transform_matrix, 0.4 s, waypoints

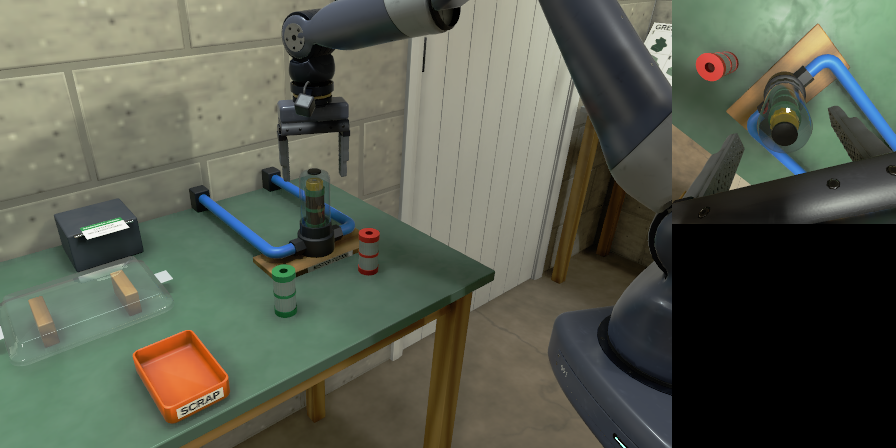R 432 -427 966, 0 0 -100, 100 1 0, 88. Base. Camera 555 407 1305, -17 -87 -47, -98 19 -1
matrix: -0.011 1.000 -0.004 0.432 1.000 0.011 0.003 -0.427 0.003 -0.004 -1.000 0.966; gripper: 0.088
base: 0.000 0.000 0.000

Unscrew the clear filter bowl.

matrix: 0.336 0.942 -0.001 0.431 0.942 -0.336 0.001 -0.426 0.000 -0.002 -1.000 0.930; gripper: 0.074
